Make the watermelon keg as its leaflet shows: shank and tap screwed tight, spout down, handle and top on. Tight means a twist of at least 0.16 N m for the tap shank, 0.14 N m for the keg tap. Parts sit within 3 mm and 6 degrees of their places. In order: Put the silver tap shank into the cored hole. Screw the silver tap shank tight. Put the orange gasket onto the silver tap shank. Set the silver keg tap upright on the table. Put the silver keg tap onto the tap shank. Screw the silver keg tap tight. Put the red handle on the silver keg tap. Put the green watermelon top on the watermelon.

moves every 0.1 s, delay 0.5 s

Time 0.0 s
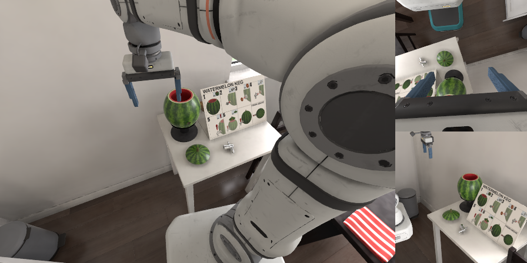C548 R475569348501600499402500480110e533510276 E489548

hold
E507499
E526496
E553491
E585485
E615480
E641476
E660473
E671471
E674471
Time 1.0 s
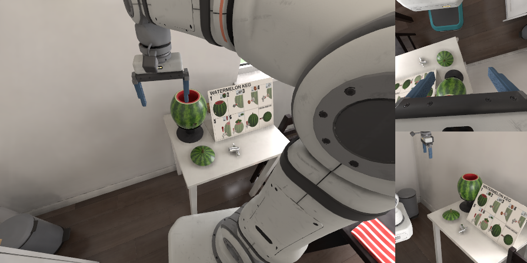C547 R488570350500600499400500492110e538510272 E495547

E668472
E654474
E632478
E604482
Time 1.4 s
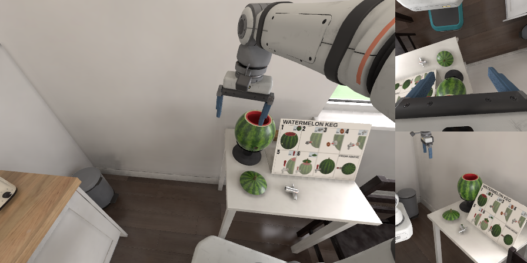C541 R553571339500600499412500547110e553512246 E528542

E571488
hold
hold
hold
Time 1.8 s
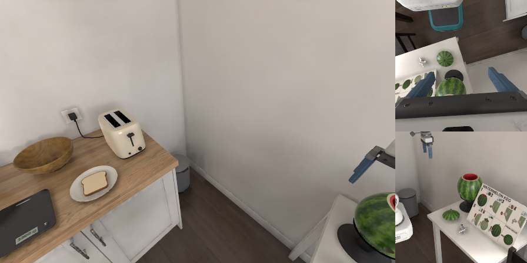C536 R606573290500600499454500589110e552514214 E563536

hold
hold
hold
hold
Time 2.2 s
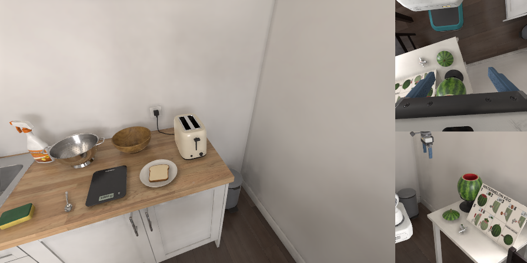C532 R620575248499600499490500600110e543515197 E584532

E495501
E479503
E452507
E420511
E388516
E362519
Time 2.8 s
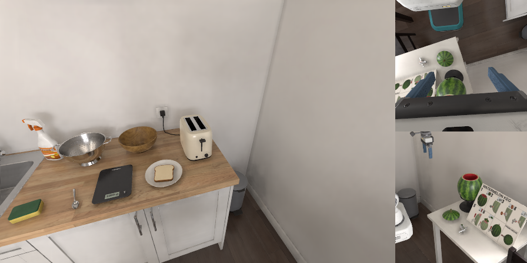C532 R620575247499600500491500600110e542515196 E585532

E342522
E331523
E328524
E334523
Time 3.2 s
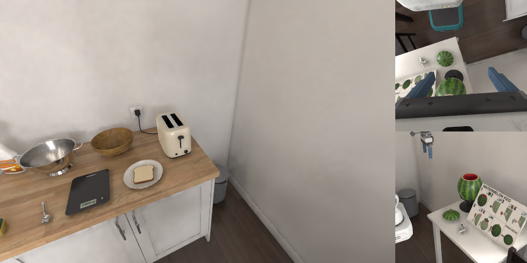C534 R612574276500600499466500594110e550514208 E570534

E349521
E371518
E400514
E435509
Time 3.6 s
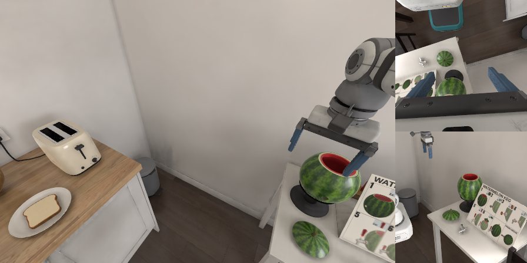C538 R570572329500600499420500560110e555513237 E537539

hold
hold
hold
hold
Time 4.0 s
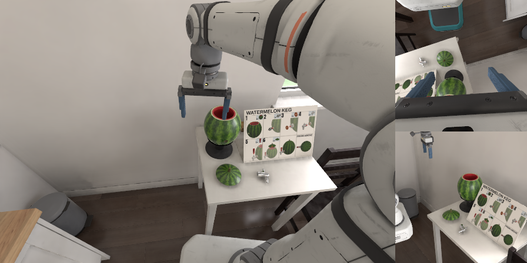C544 R496571350500600499400500498110e540511269 E499544

hold
hold
R501500501
R503502509501503501500
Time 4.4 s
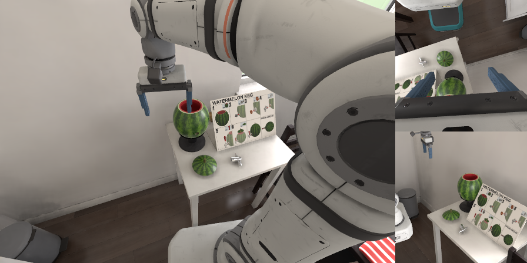C545 R482570349501600499401500486110e536511273 E492545

R507505520501506502500
R511509534502510504500
R514511543503513505500
R515511548504515505500
R515510548504515505500
R516510548504515505500
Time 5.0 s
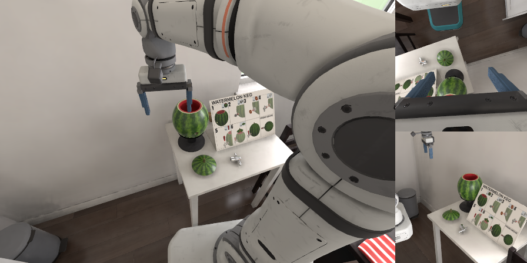C545 R483571351500600500401500489110e536511273 E492545

R517510548504515506500
R518510548504516506500
R518510548504516505500
R519510549504515505500
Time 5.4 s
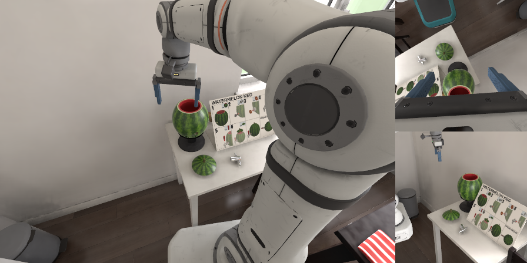C545 R489576370493600505401492509110e532512282 E492545

R519511549504515505500
R519511549504515506500
R517511549504515506500
R517510549504515505500
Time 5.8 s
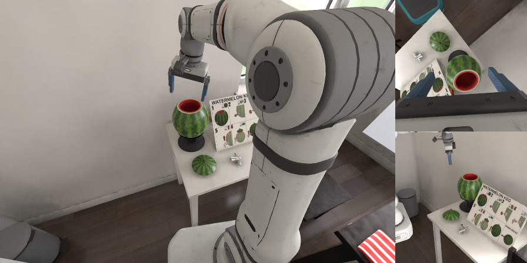C545 R496580389487598512406484530110e530513293 E492545

R518510549504515505500
R518510548504515505500
R519511548504515505500
R518510548504515505500
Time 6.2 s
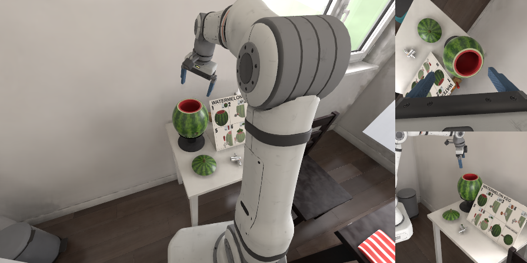C545 R502584406482597518414476545110e530516303 E492545

R517510548504515506500
R517510548504515506500
R518511548504515505500
R518510548504515505500
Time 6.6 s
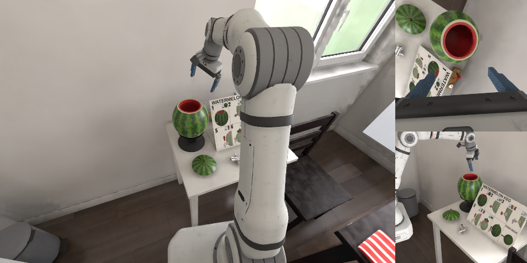C545 R510589429480594528429467562110e531523320 E492545

R517509547504515505500
R516509543504514505500
R515509539503512504500
R511507530503509503500
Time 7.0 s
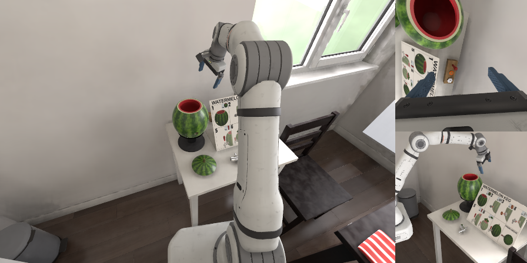C545 R516592445480591535444460573110e533530330 E492545

R507505521502506502500
R503501511502503502500
R501499504501501501500
hold
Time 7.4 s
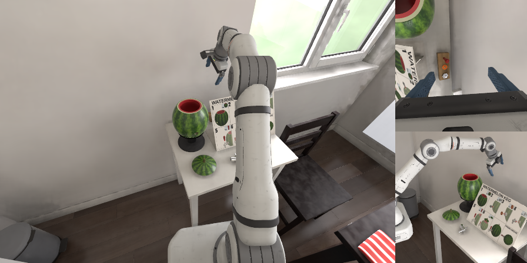C545 R523596464481588543463453580110e535541344 E492545

hold
hold
hold
E498501
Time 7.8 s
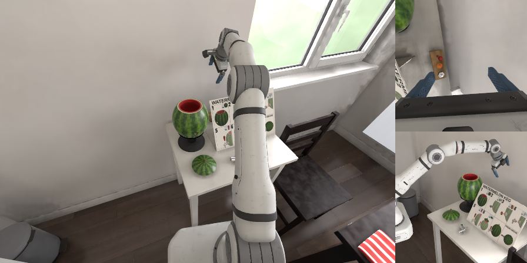C545 R526598471482587546470451582110e536549351 E492545

E484503
E457507
E423511
E390516
E364520
E349523
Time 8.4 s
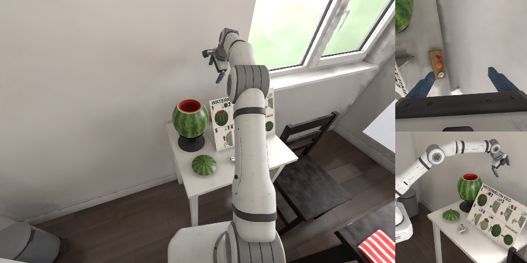C545 R525598472482587546470450581110e536549351 E492545

E346523
E356522
E378518
E411513
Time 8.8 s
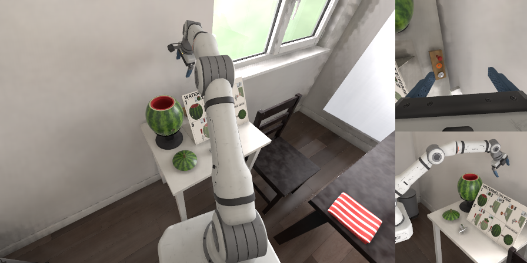C547 R468597470471587540451450572110e507548356 E478547

hold
hold
hold
hold
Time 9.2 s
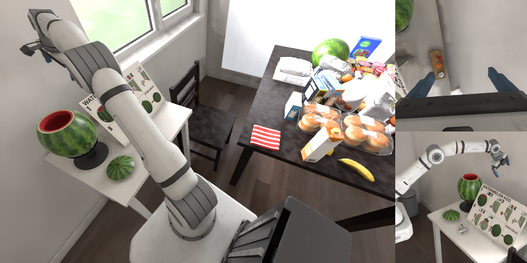C553 R327596396452587513417450525110e429547332 E439553

hold
hold
hold
E503500
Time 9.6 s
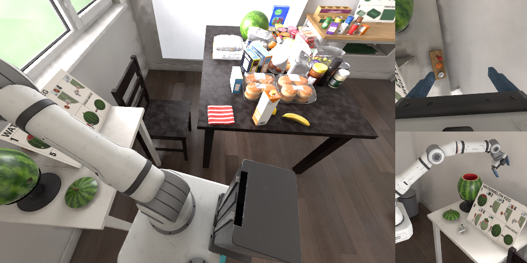C555 R294595350450587501413450505110e409546312 E425555

E519499
E548497
E584494
E616491
E640489
E651488
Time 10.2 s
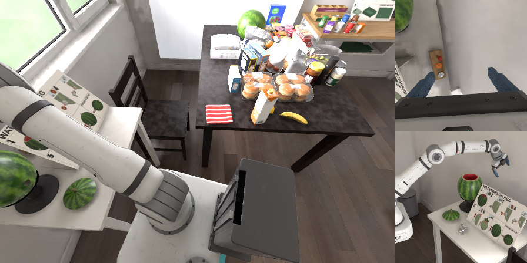C555 R295595352450587502413450506110e409546313 E426555

E650488
E636490
E610492
E574494
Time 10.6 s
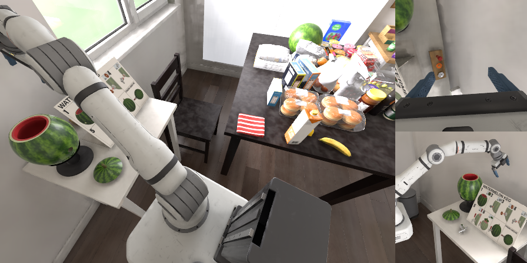C553 R356596424455587521422450539110e447547343 E449553

hold
hold
hold
hold
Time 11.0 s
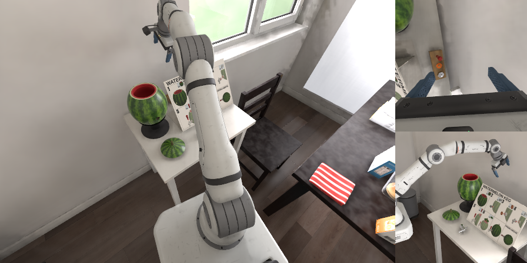C551 R470596472472587541452450572110e508547357 E479551

hold
hold
hold
R500501500
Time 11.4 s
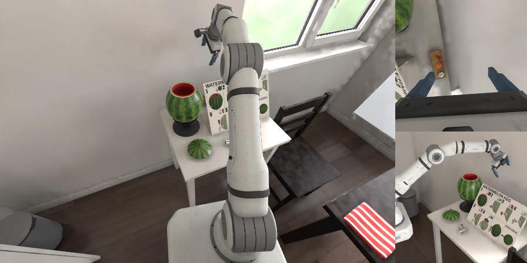C550 R516597474480587545467450580110e532548354 E490550

Re500496500
Re500491500
Re500486500
Re500484500
Re500482500
Re500481501
Re500480501
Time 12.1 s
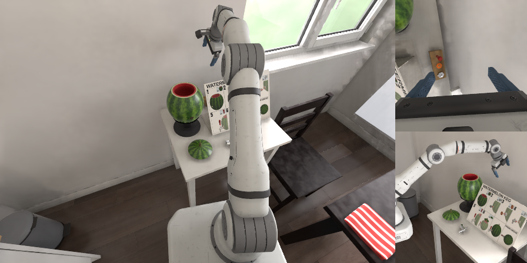C550 R517598474480587545467450580110e532548354 E490550

Re500481501
Re500482502
Re500485502
Re500487501
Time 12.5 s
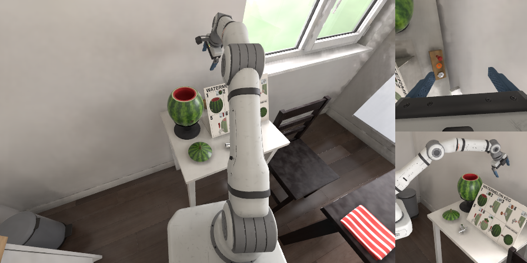C550 R517604474480587546467450580110e532549354 E490550

R500499499
Re500494500
hold
hold
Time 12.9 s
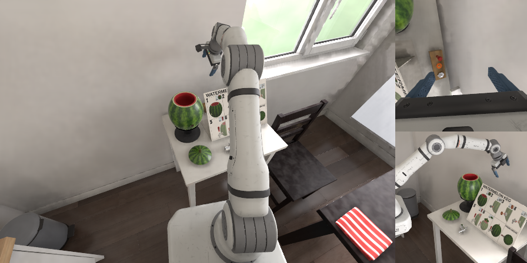C550 R517614474480587545467450580110e532549355 E490550

hold
hold
hold
R499499500
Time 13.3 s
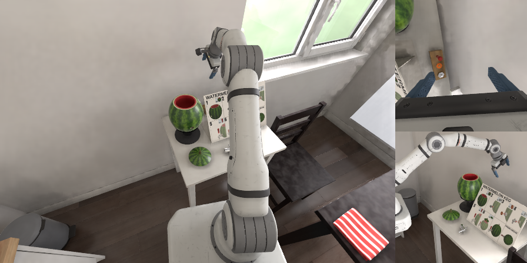C550 R517617473480587546467450580110e532549355 E490550

B500500499
hold
R499500499 B500500497
R498500499 B500500495
B500500493
R498499500 B500500491
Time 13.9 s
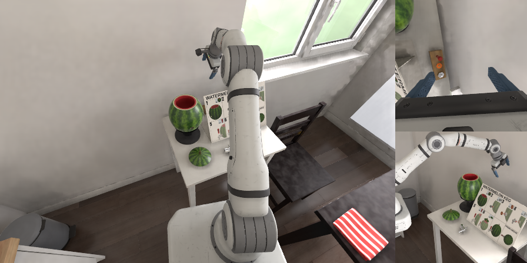C550 R517616474480587545467450580110e532549355 E490550

R498499500 B500500490
R496499499500499500500 B500499489
R495499498 B500499488
R493500498500499500500 B500499487
